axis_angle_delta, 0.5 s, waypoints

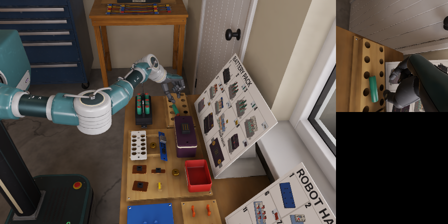R 663 119 85, 35 -27 -90, 59 81 -1, 14, tips 15 26 124, 15 67 125, 6 43 73, -10 40 66, -21 39 59. Camera 563 -749 758, 6 75 -65, 100 -6 2

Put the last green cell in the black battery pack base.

position: -0.3 0.9 -0.6; rotation: -0.30 -0.22 -0.93 32.2; gripper: 1.7; thumb: 0.0 -0.1 0.1; index: -0.1 0.2 0.0; middle: 0.0 0.0 0.1; ring: 0.0 0.0 0.1; little: 0.0 0.0 0.1
